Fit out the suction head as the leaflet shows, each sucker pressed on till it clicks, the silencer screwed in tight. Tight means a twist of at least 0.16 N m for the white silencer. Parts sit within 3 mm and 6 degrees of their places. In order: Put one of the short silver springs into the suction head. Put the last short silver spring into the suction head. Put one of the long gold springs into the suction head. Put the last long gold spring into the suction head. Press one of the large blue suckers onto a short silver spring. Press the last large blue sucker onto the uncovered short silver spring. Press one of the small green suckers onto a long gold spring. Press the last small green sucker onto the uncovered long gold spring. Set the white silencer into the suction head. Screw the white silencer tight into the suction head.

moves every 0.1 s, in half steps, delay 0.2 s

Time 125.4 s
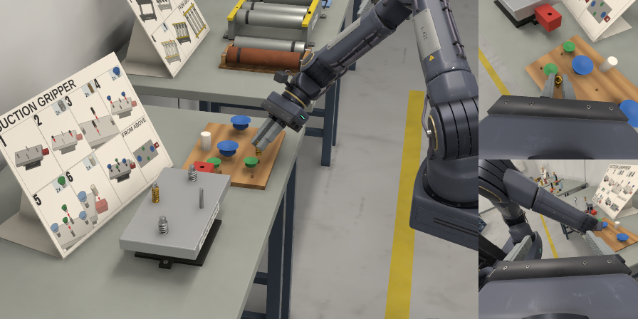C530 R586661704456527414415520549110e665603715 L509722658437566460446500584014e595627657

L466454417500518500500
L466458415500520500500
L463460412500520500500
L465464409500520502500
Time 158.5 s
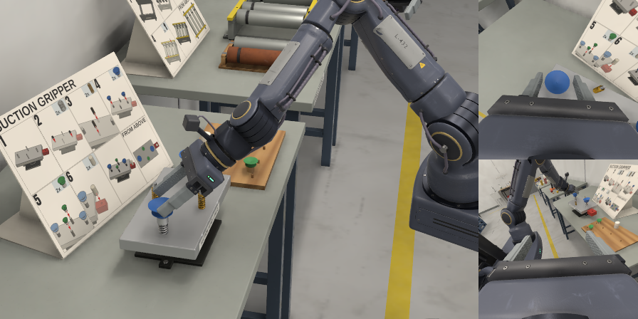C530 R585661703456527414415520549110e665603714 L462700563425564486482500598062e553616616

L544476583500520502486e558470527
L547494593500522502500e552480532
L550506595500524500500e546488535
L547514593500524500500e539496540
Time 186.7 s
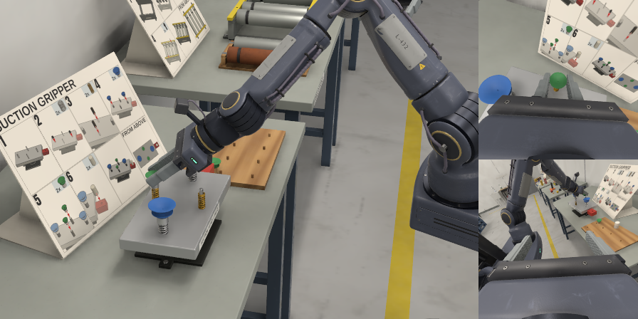C530 R586661704456527414415520549110e665603715 L455705590422563502501497600032e553618617

hold
L491504495
L491510495
L493514495
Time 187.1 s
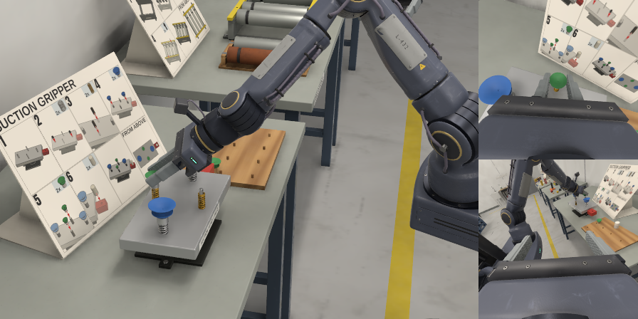C530 R586661704456527414415520549110e665603715 L455705590422563502501498600032e553618617

L493518495
L495524495
L495528495
L495532495
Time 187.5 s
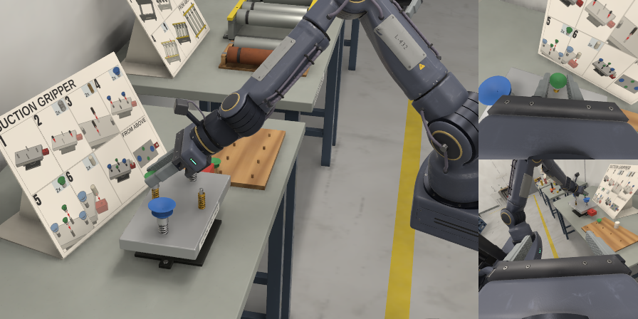C530 R586661704456527414415520549110e665603715 L454705590421562502501497600032e552619619

L498502496500500496500
hold
hold
hold
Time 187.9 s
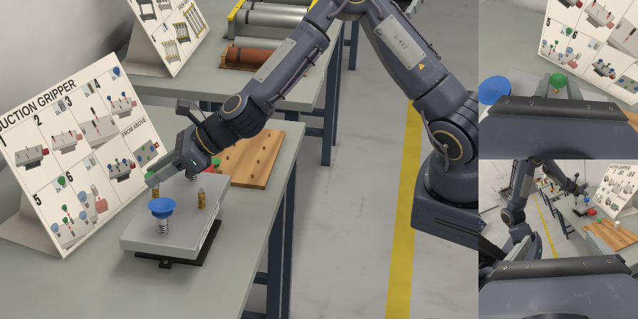C530 R585661704456527414415520549110e664603715 L454705590422562502501497600032e552618618

hold
hold
L495500495498500498500
L495498495
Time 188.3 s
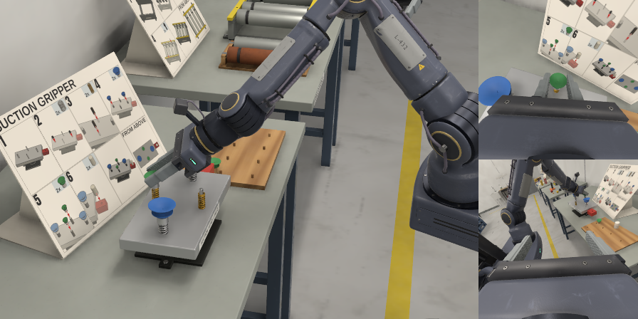C530 R586661704456527414415520549110e665603715 L454705590422562502501497600032e552618618

L497496494500498500500
L497498494
hold
hold
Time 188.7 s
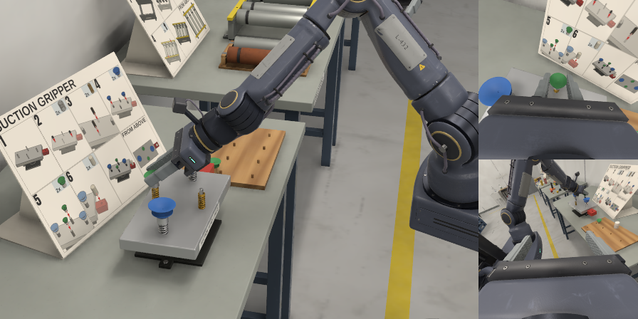C530 R586661704456527414415520549110e665603714 L454705590422563502501498600032e553617617

L497502494
L497506494
L497512494
L497516494
L497520494
L497524494
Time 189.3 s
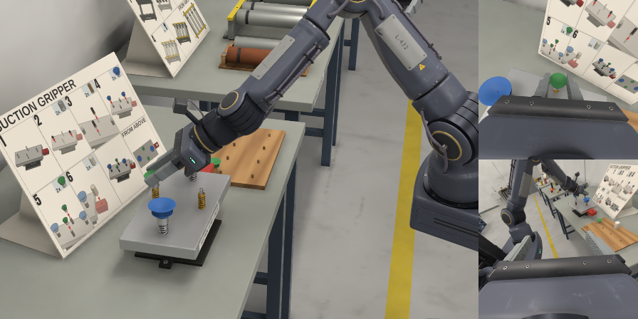C530 R586661704456527414415520549110e665603715 L454705590422562502501498600032e552618618

L497528494
L497532494
L498502496500500498500
L498502496500500496500
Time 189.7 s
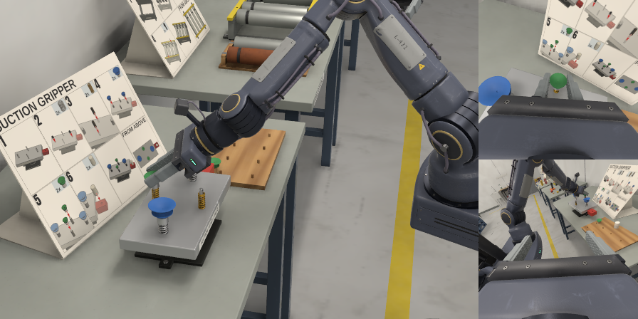C530 R586661704456527414415520549110e664603715 L454705590421561502501497600032e551620619

hold
hold
hold
hold
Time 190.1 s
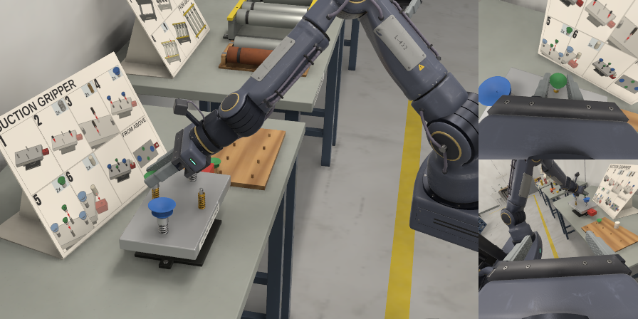C530 R586661704456527414415520549110e665603715 L454705590422562502501497600032e552618618

L497500494498500498500
L497496494
hold
hold
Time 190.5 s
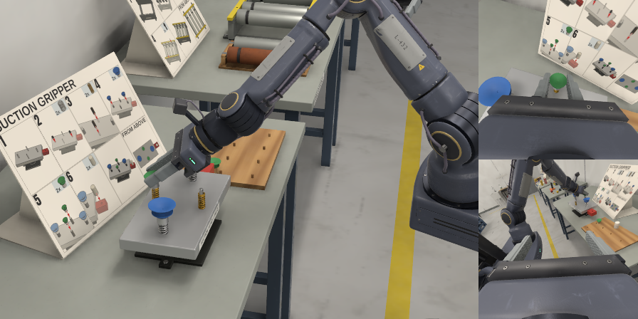C530 R585661704456527414415520549110e665603714 L454705590422563502501498600032e552618617

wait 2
L497502494
L497506494
L497512494
L497516494
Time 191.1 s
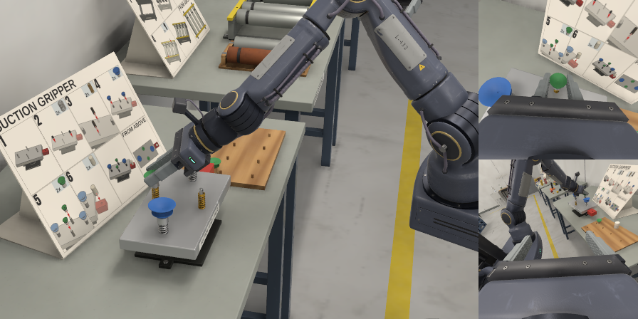C530 R586661704456527414415520549110e665603714 L454705590422563502501498600032e552618617

L497520494
L497524494
L497530494
L499534494
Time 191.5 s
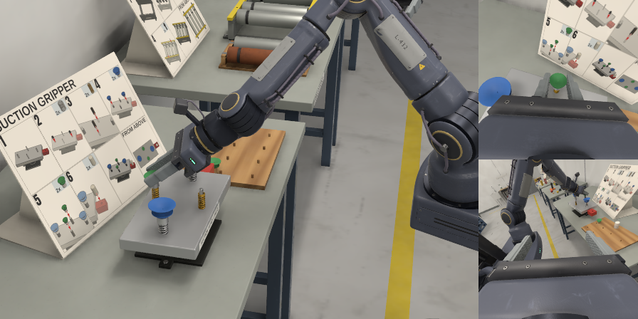C530 R586661704456527414415520549110e665603715 L454705590421561502501498600032e552619618

L499536494
L500504496500500496500
L500502496
hold
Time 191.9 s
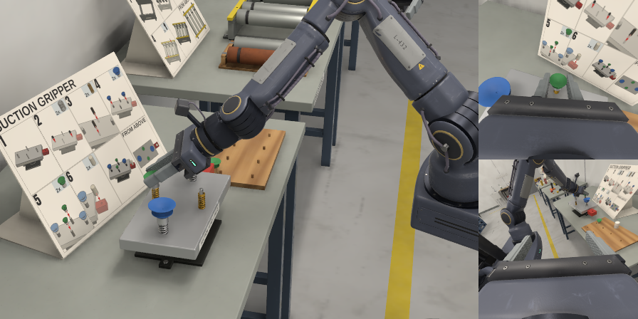C530 R586661704456527414415520549110e665603715 L454705590420560502501498600032e552620619

hold
hold
hold
L502500498
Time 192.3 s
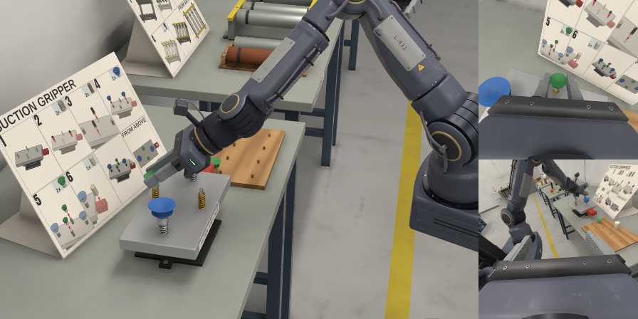C530 R586661704456527414415520549110e665603714 L454705590421561502501498600032e552619618

hold
hold
hold
L502498498500500500500
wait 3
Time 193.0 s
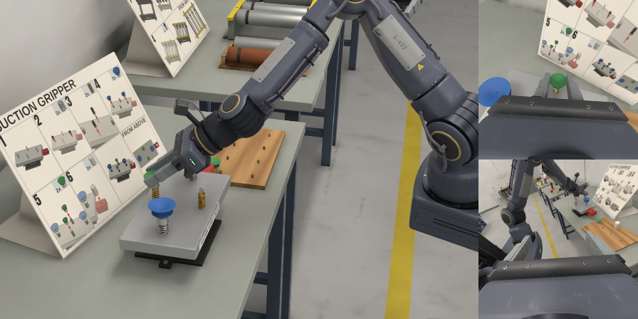C530 R585661704456527414415520549110e665603714 L454705590421561502501498600032e552619618

L502500498500500500516
hold
hold
hold
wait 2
